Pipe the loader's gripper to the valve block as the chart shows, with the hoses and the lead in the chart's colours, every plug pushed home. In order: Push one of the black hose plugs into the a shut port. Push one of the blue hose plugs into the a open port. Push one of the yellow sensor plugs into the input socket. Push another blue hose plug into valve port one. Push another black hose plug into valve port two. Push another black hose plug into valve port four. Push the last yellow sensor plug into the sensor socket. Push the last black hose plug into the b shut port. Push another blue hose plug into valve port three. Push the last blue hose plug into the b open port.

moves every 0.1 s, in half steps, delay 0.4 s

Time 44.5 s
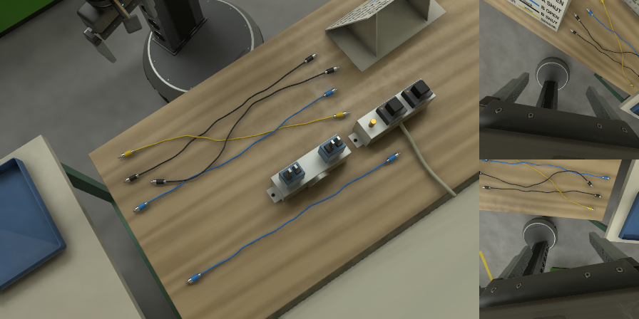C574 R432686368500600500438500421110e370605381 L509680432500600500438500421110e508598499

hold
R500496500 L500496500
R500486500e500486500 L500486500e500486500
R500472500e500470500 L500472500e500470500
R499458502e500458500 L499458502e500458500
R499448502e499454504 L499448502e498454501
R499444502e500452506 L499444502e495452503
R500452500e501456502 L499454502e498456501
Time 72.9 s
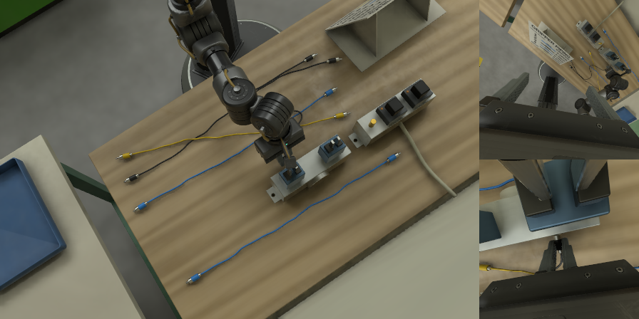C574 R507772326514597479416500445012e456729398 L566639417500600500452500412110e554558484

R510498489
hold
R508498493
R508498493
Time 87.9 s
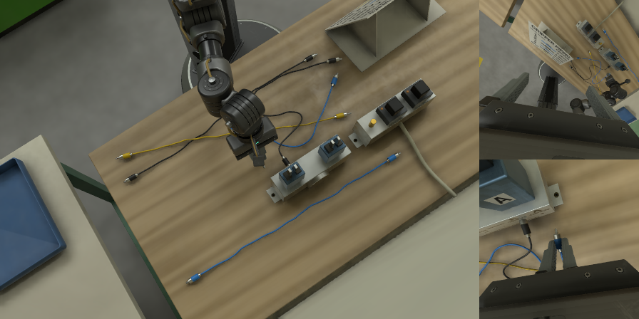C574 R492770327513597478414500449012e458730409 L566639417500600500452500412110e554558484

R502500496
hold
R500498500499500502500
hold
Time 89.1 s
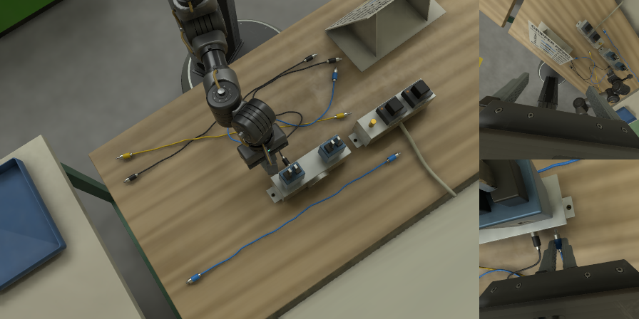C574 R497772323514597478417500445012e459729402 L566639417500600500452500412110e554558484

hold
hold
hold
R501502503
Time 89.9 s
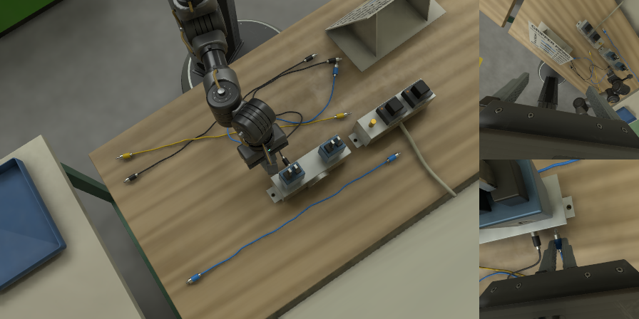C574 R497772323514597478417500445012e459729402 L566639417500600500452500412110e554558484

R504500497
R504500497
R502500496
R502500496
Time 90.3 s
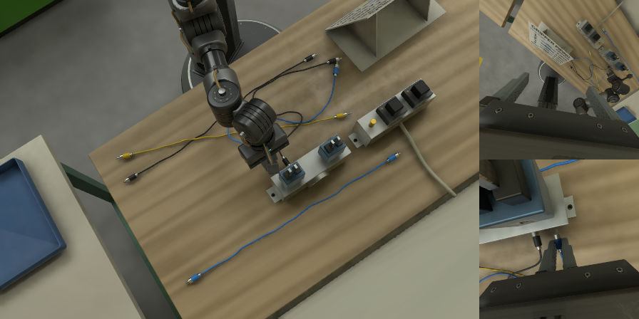C574 R498772323514597478417500445012e458730402 L566639417500600500452500412110e554558484

R503500495
R504500496
R504500496
R504500496
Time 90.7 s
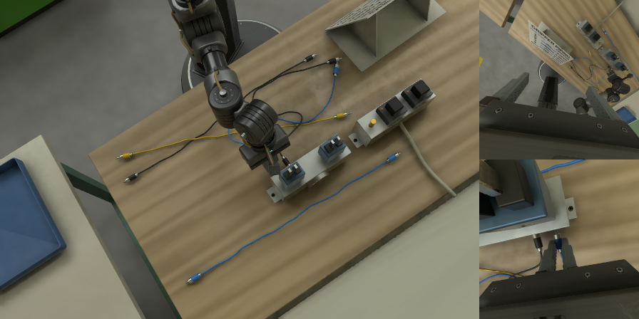C574 R498772322514597479416500445012e458729401 L566639417500600500452500412110e554558484

R505500494
R505500494
R506500492
R506500492
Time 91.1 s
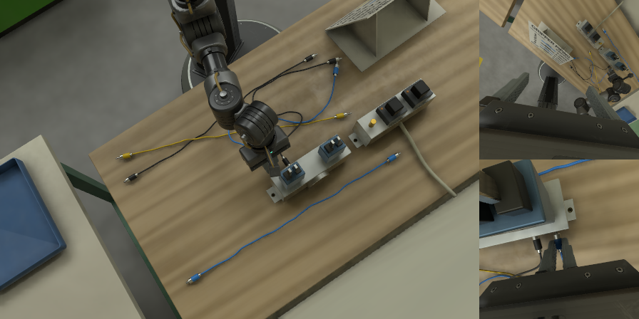C574 R499772322514597479417500445012e458729400 L566639417500600500452500412110e554558484

R507500490
R508500488
R508500488
R509500487
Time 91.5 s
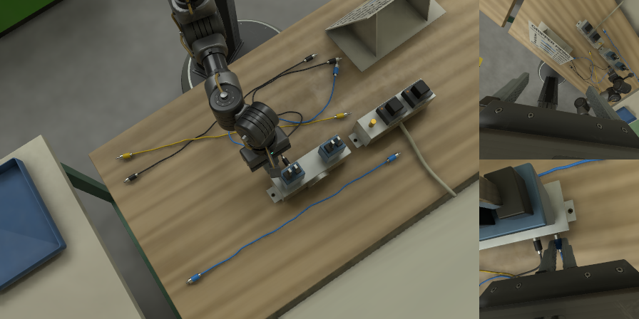C574 R499772321514597479417500445012e459729399 L566639418500600500452500412110e554558484

R508500488
R507500490
R507500490
R508500488
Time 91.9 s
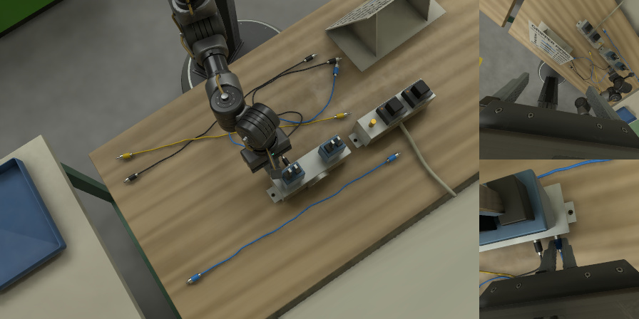C574 R499772320513597479417500445012e459729398 L566639418500600500452500412110e554558484

R509502487
hold
hold
hold
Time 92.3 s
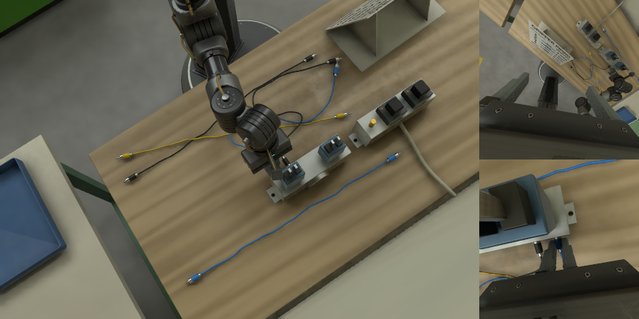C574 R500772320513597479417500445012e459729397 L566639418500600500452500412110e554558484

R505500491
R503500495
R501500498
R498500504
R497502505
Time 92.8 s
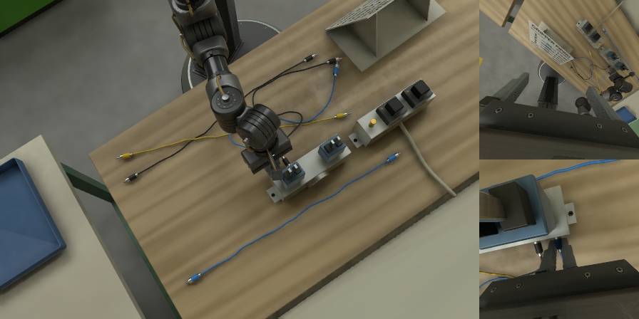C574 R499772320513597480417500445012e459729397 L566639418500600500452500412110e554558484

R496502507
hold
hold
hold
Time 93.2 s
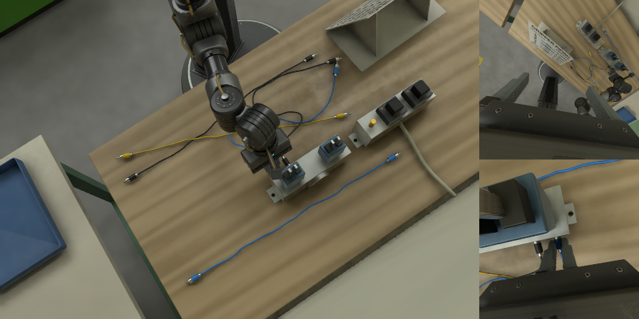C574 R500772320514597478417500445012e459729398 L567639417500600500452500412110e554558484

R497502505
R499502502502500501515
R499502502502500501514
hold
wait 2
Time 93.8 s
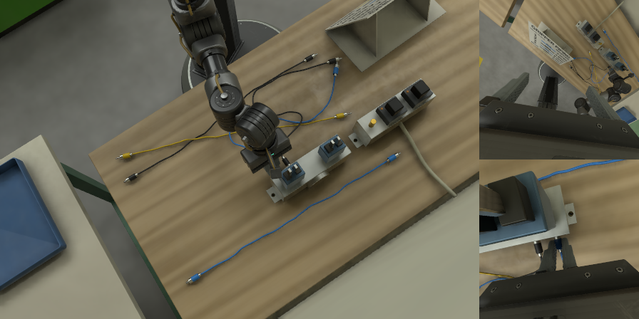C574 R500772320515596478417500445012e458729399 L567639417500600500452500412110e554558484

hold
R502498501
R499490502
R497482505
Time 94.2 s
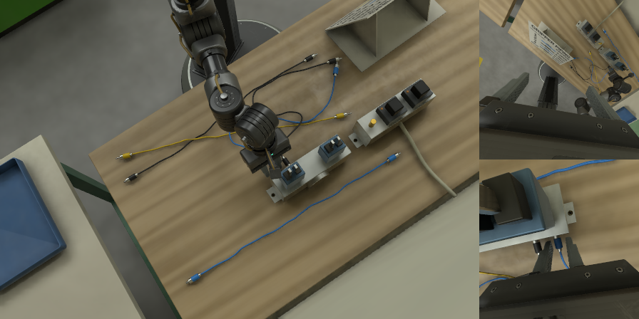C574 R499772320514597478417500445026e458729399 L566639417500600500452500412110e554558484

R496472507
R498466508
R499474506
hold
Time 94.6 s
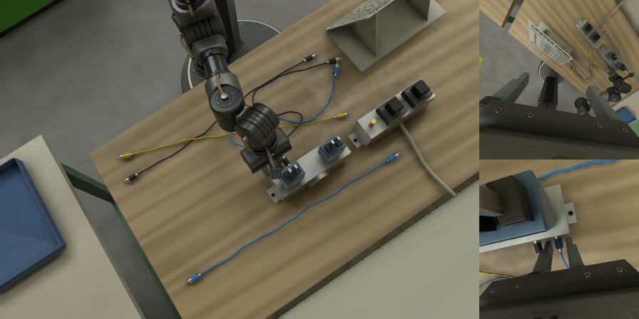C574 R499771320514597478417500445026e460729400 L566639417500600500452500412110e554558484

hold
R498500499
hold
hold
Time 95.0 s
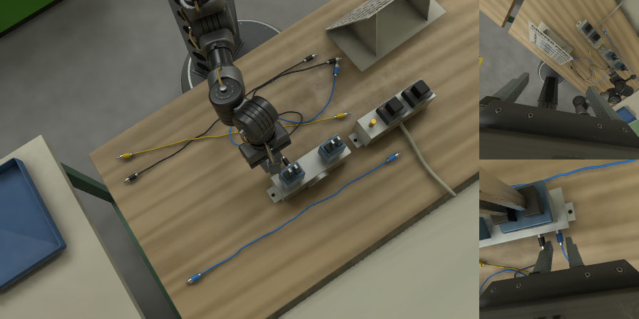C574 R499766322514597478417500445026e464729402 L567639417500600500452500412110e554558484

Re486502502
Re474504503
Re470504501
Re474502498
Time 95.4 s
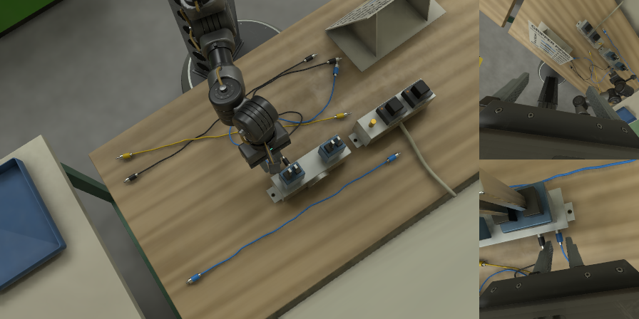C574 R499766322514597478417500445026e464729402 L566639417500600500452500412110e554558484

Re476502495
Re477502493
Re476502490
R500500500500500500504e478500487
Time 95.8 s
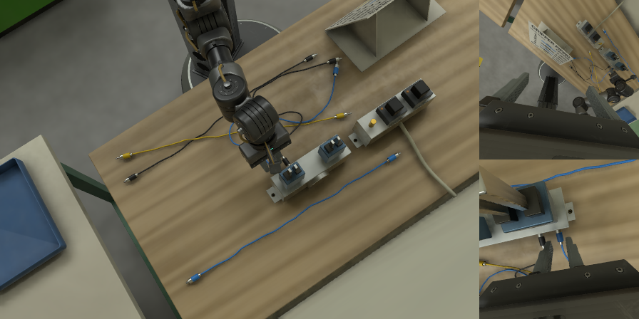C574 R499766322514597479417500445026e459729402 L567639417500600500452500412110e554558484

R503498508500498500500
R507496517500496500500
R515492532500492500500
R519486543500488500500
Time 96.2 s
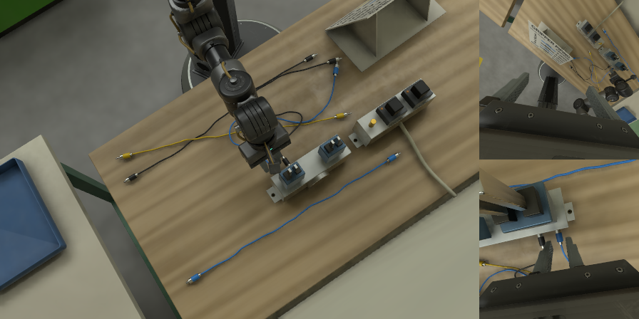C574 R499766322514597478417500445026e456730401 L567639417500600500452500412110e554558484

R524484550500484500500
R528486550500480500500
R531490545500478500500
R531494540500476500500e502500514
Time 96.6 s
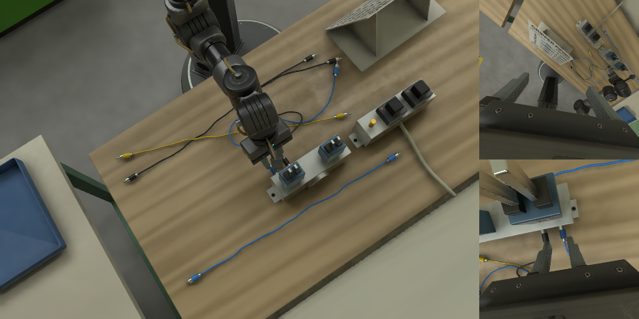C574 R500765325515597479418500442030e453730401 L566639417500600500452500412110e554558484

R530498538500474500500
R529502535500472500500
R529504532500470500500
R529502531501468498500
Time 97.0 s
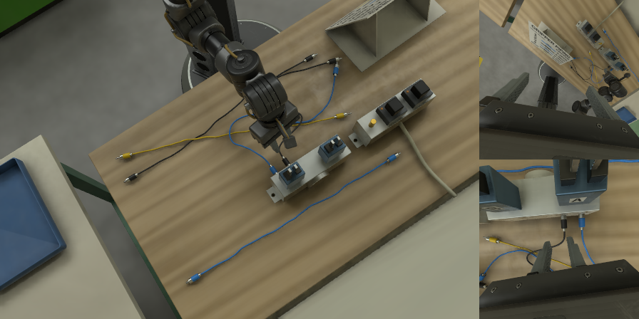C574 R506762335518597481427500432030e451730405 L566639417500600500452500412110e554558484

R529502528503468499500
R529502526502470501500
R532502525500468500500
R530502524500470500500e516498508
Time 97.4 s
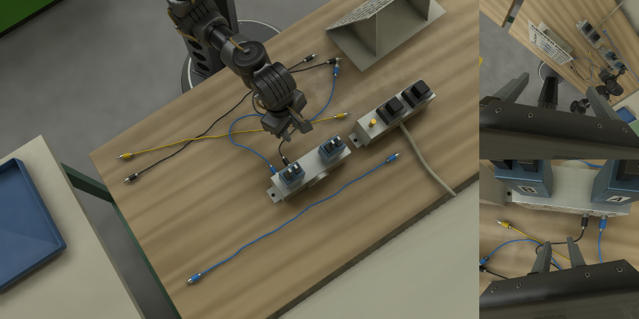C574 R512762342521597484442499419030e453730409 L566639417500600500452500412110e554558484

R530502524500470500500
R533504523500470500500
R537506523500468500500
R537508523500468500500
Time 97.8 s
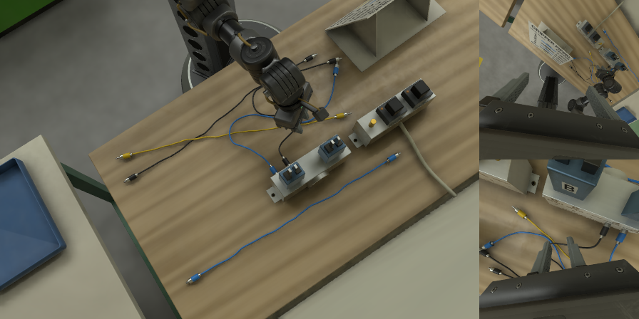C574 R519763348524597491463500407030e460729413 L567639417500600500452500412110e554558484

R537510521500468500500e521498497
R536510518500470500500
R535512515500470500500e518498491
R535516515500472500500
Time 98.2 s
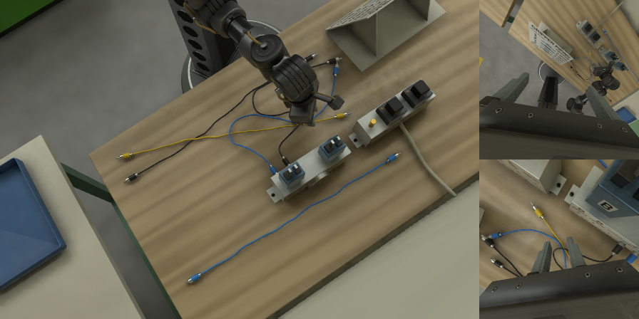C574 R526764353525597496484500401030e464729414 L566639417500600500452500412110e554558484

R537522512500476500500e519496489
R537528507501482498500
R532528503501488498500
R526526502500492500500
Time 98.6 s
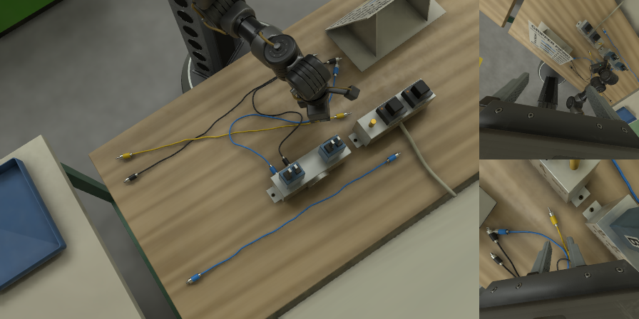C574 R534766357525597503510500400030e470728412 L566639417500600500452500412110e554558484

R515516501498494499500
R505506498
R500502500500500500500
hold
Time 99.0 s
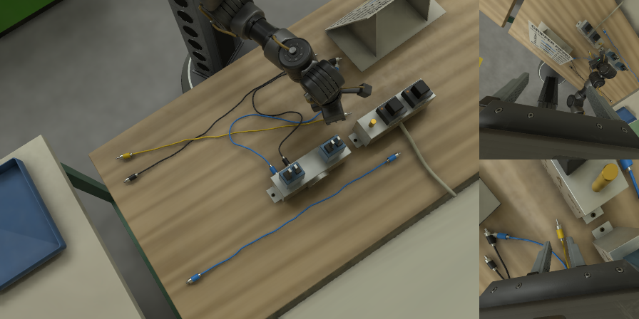C574 R541771359525597506521501402030e474727411 L567639417500600500452500412110e554558484

hold
R502502501
R504506500
R505510498
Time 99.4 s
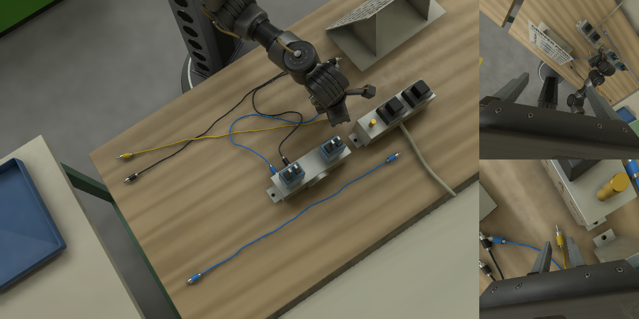C574 R543774358525597506523500403030e475727410 L566639417500600500452500412110e554558484

R505510498
R503510499
R503510499
R503508499500498500500
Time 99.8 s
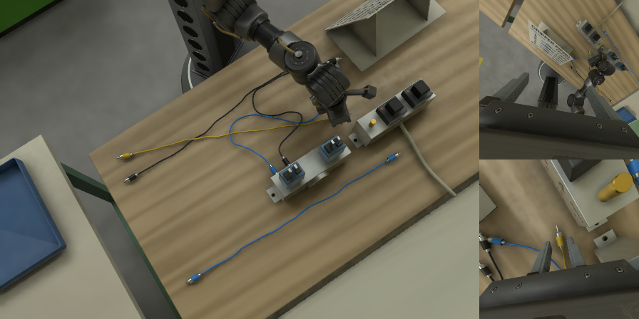C574 R544775358525597506523500403030e475727410 L567639417500600500452500412110e554558484

R501506498
R498506499
R500504500
R502504501
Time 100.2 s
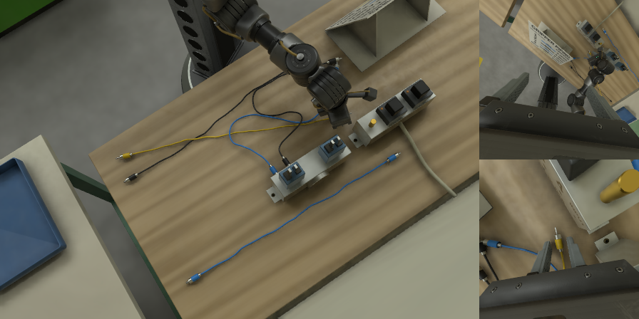C574 R544777358525597506524500403030e476726410 L566639417500600500452500412110e554558484

hold
R500502500
hold
hold
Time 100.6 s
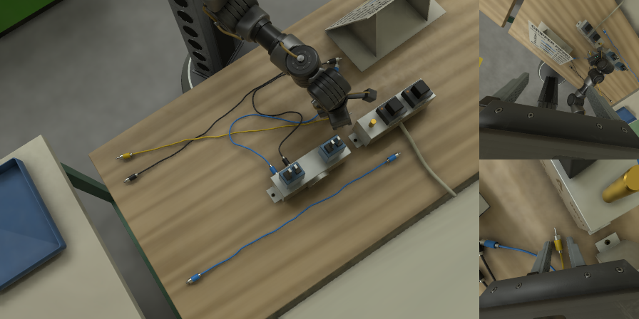C574 R544778358525597506524500403030e476726410 L566639417500600500452500412110e554558484

R498500499500500500470
hold
R500500500
hold
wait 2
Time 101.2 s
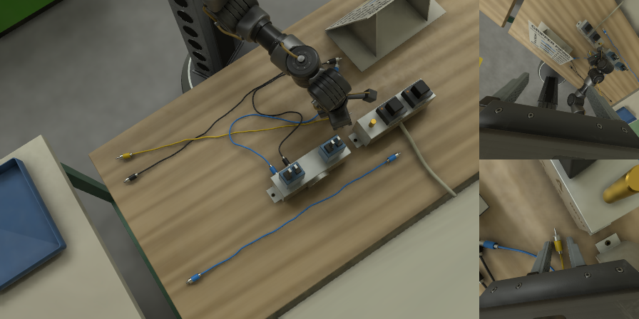C574 R544778358525597506524500403030e476726410 L567639417500600500452500412110e554558484

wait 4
R500494500500506500500
R499486502500512500500
R498478504500516500500
R499476506500522500500
